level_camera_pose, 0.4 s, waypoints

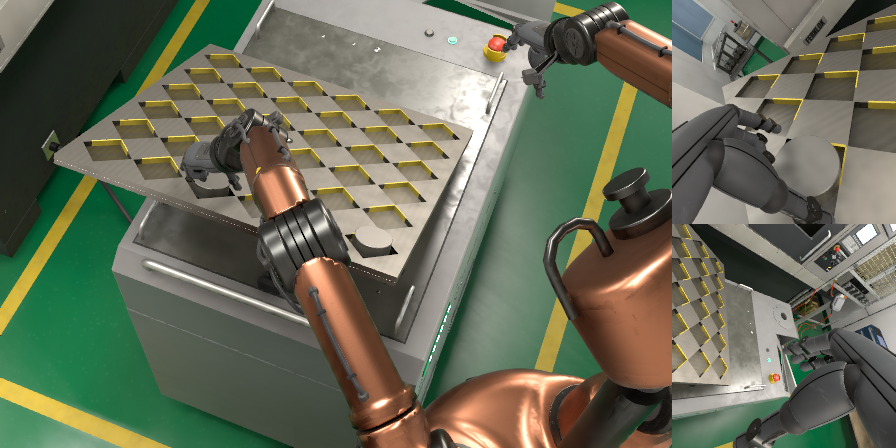R 314 1162 951, 0 100 0, -40 0 92, 81, tips 13 -10 103, 18 89 104, 3 89 105, -11 90 102. L -188 1363 877, 1 100 1, 93 0 -37, 61, tips 12 10 103, 13 -89 103, 5 -36 62, -8 -34 55. Camera 2596, 2 87 50, 100 -2 0
R578791488500600500460500592081t500500500i500500500m500500500r500500500 L453841469501600501593500463061t500500500i500500500m500500500r500500500

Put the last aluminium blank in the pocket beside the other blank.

L453844469501600501593500463061m500500499
